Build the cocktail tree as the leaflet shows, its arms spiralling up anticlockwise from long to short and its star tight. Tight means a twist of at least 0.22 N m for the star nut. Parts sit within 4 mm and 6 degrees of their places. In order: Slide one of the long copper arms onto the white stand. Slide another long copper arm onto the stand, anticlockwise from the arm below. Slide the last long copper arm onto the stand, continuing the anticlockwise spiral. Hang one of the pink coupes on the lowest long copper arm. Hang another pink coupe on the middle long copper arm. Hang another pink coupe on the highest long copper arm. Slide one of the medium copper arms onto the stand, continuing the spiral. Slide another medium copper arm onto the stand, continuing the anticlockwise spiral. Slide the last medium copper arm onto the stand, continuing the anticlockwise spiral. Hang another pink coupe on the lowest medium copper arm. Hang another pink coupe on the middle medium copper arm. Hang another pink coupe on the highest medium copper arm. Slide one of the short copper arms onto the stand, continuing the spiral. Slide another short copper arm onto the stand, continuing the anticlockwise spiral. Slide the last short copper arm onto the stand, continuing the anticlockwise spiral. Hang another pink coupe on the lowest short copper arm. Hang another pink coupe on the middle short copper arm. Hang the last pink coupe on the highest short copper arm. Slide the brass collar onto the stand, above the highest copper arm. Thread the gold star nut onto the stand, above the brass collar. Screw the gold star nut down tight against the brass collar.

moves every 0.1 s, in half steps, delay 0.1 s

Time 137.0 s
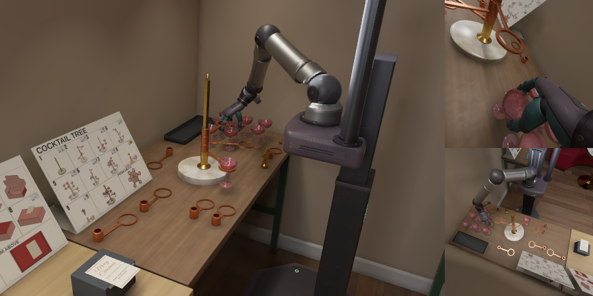C524 R522671684500600500406501465069t516508625i524596627m506589625r490541558l479540552e550554638

R502486499t499509500r500501499l500501499
R502484499
R502484499
R502486499r499501499l500501500
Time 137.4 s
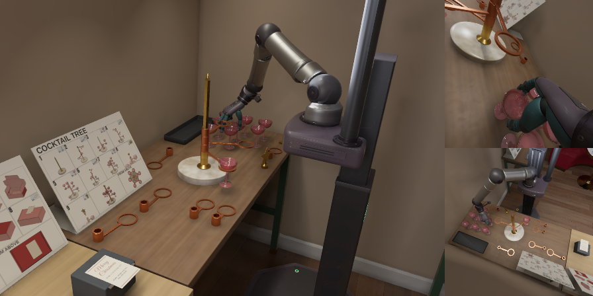C524 R522669684500600500406500465069t515509625i524596627m506589625r490542557l479541551e550553637

hold
hold
hold
R500498498
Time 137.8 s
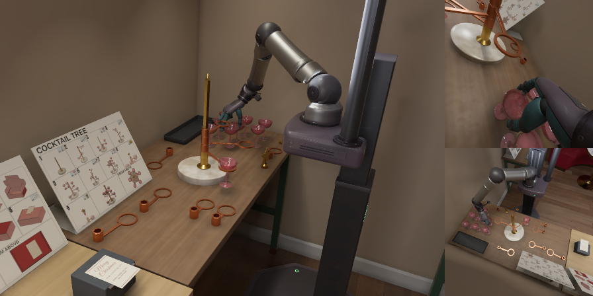C524 R522668684500600500406501465069t515509625i524596627m506589625r490542556l478542551e550552637

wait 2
R500494498
R500488498
R500480498
R500472498
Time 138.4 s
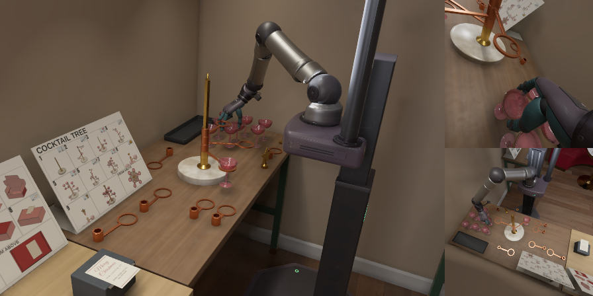C524 R522667684500600500406501465069t515509625i524596627m506589625r490542556l478542551e550551637

R500464498
R500454498e498478485
R500444500500498500500e499472481
R500436500e499466479
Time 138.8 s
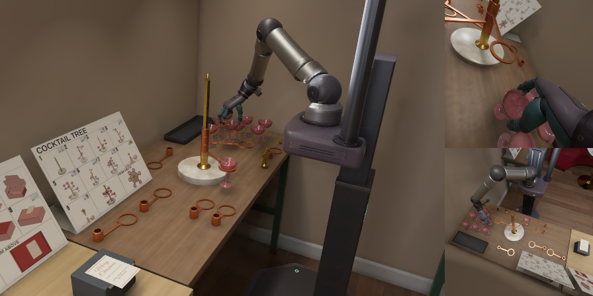C524 R522660684500600500406500465069t515509625i524596627m506589625r490542556l478542551e551547634

R503424497e504458476
R506416491500498500500
R513412483500496500500
R518414472500494500500
